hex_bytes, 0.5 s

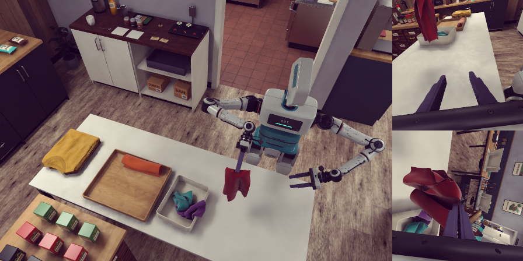R 230 1338 813, -29 53 -80, -18 -85 -50, 3. L 605 1558 860, -88 47 10, 12 1 99, 57. Base. Camera 1721, 0 77 64, 100 1 0

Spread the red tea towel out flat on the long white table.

80392D7CB7838527DBFFFA3D6CCA409D0A2571F8D7800800800
